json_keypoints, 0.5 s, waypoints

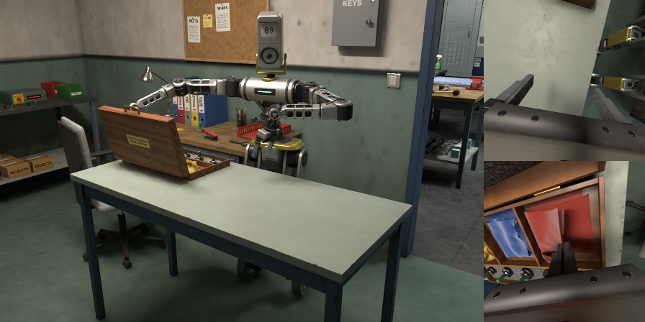R 389 -587 72, 5 28 -96, -15 -95 -29, 2. L 352 105 123, -5 -34 -94, -99 16 0, 110. Base. Camera 2037 950 680, -83 -47 -30, -49 87 -1
{"right": {"points": [383.4, -620.5, 187.1, 390.8, -576.3, 75.3, 387.4, -597.3, 69.0]}, "left": {"points": [358.1, 145.6, 235.8, 287.8, 115.4, 122.9, 415.8, 94.6, 123.2]}, "base": [0.0, 0.0, 0.000]}

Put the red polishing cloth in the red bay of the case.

{"right": {"points": [382.2, -631.3, 176.5, 390.3, -585.8, 65.3, 387.4, -604.7, 59.2]}, "left": {"points": [358.3, 145.7, 236.0, 287.8, 115.5, 123.1, 416.1, 94.7, 123.4]}}
